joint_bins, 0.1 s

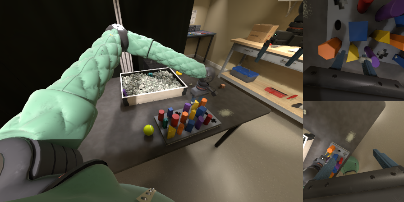R joints 91 45 -65 90 -90 115 -135, 834 -305 399, 0 0 -100, 0 -100 0, 110. L joints 104 22 -113 102 99 -70 -59, 733 -36 109, 0 0 -100, -70 72 0, 47. Torso joints 580. Base. Head 24 42. Camera 140 32 595, 67 31 -68, 41 -91 -1

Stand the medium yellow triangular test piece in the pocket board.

128 128 128 128 128 128 128 255 128 128 128 128 128 128 128 111 128 128 128 128 128 128
